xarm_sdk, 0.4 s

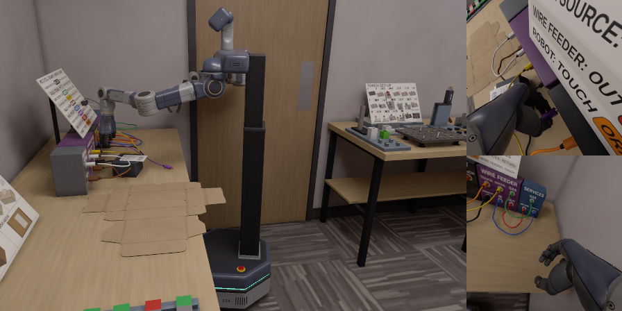R 382 -330 172, 2 21 -98, 100 -8 0, 29, tips 15 25 125, 24 69 125, 6 69 126, -10 40 66, -21 40 59. L 619 180 123, 19 -38 -90, 24 -87 42, 10, tips 15 -31 124, 23 -56 125, 7 -56 126, -11 -43 56, -22 -42 51. Base. Camera -91 1774 667, 4 -94 -35, -100 -5 2
right.set_servo_cartesian([381.7, -330.3, 171.6, 179.9, -12.2, 85.4])
right.set_gripper_position(254)
right.move_thumb(14.9, 25.0, 124.5)
right.move_index(23.6, 68.7, 125.5)
right.move_middle(6.3, 68.8, 125.8)
right.move_ring(-10.2, 40.2, 65.8)
right.move_little(-21.3, 39.6, 59.2)
left.set_servo_cartesian([619.5, 180.3, 122.6, 155.0, -4.2, 17.5])
left.set_gripper_position(90)
left.move_thumb(15.1, -31.2, 124.4)
left.move_index(22.9, -56.3, 125.2)
left.move_middle(6.6, -56.5, 125.6)
left.move_ring(-10.5, -42.7, 55.7)
left.move_little(-22.1, -41.7, 50.7)
base.move(0.0, 0.0, 0.0)

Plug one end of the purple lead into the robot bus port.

right.set_servo_cartesian([381.6, -330.3, 171.6, 180.0, -12.2, 85.4])
right.set_gripper_position(256)
right.move_thumb(15.0, 24.8, 124.5)
right.move_index(23.6, 68.8, 125.4)
right.move_middle(6.3, 68.8, 125.7)
right.move_ring(-10.3, 40.2, 65.2)
right.move_little(-21.3, 39.6, 58.4)
left.set_servo_cartesian([627.2, 181.6, 123.1, 155.0, -4.3, 17.5])
left.set_gripper_position(0)
left.move_thumb(17.4, -53.3, 116.5)
left.move_index(21.2, -46.0, 121.1)
left.move_middle(5.6, -45.8, 120.1)
left.move_ring(-10.7, -42.9, 55.5)
left.move_little(-21.6, -41.7, 50.6)
base.move(-0.1, 0.2, 0.0)
